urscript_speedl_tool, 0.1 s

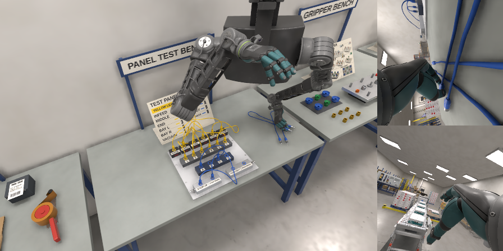R 244 371 586, 46 65 -61, 12 -72 -68, 96, tips 15 -12 123, 21 106 124, 4 106 125, -13 107 122. L 568 1096 1093, 63 59 -50, 62 0 78, 4, tips 15 -33 124, 16 -59 125, 7 -45 64, -10 -42 57. Base. Camera 1109, -6 68 73, 100 9 0

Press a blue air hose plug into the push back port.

speedl(in_tool([0.000, 0.000, 0.000, 0.00, 0.00, 0.00]), a=5) # right
rq_move(0) # right
set_thumb([0.000, 0.000, 0.000]) # right
set_index([0.000, 0.000, 0.000]) # right
set_middle([0.000, 0.000, 0.000]) # right
set_ring([0.000, 0.000, 0.000]) # right
speedl(in_tool([-0.112, -0.051, -0.093, -0.07, 0.22, -0.06]), a=5) # left
rq_move(255) # left
set_thumb([0.000, -0.010, -0.005]) # left
set_index([0.001, 0.010, -0.005]) # left
set_middle([0.000, 0.000, 0.000]) # left
set_ring([0.000, 0.000, 0.000]) # left
set_base([0.000, 0.000, 0.00])
